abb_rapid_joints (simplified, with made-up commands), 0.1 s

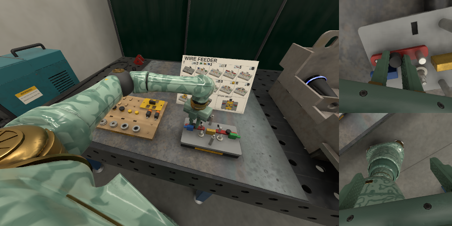R joints 135 50 -88 123 -98 126 -147, 333 -195 333, 0 0 -100, 0 -100 0, 110. L joints 89 34 -87 96 116 -106 -89, 507 154 72, 1 -1 -100, -7 -100 1, 21. Torso joints 305. Base. Head 35 44. Camera 145 47 494, 59 41 -69, 57 -82 0
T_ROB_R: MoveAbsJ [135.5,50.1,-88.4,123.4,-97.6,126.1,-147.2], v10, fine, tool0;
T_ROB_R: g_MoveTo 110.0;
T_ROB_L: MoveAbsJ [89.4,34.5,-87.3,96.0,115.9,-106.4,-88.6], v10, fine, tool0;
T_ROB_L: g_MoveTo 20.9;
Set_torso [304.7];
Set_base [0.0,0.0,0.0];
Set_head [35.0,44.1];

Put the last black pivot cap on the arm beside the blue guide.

T_ROB_R: MoveAbsJ [135.6,50.1,-88.3,123.3,-97.6,126.3,-147.3], v10, fine, tool0;
T_ROB_L: MoveAbsJ [89.6,34.5,-87.4,96.3,116.3,-106.5,-88.5], v20, fine, tool0;
T_ROB_L: g_MoveTo 11.8;
Set_base [0.1,0.0,0.0];
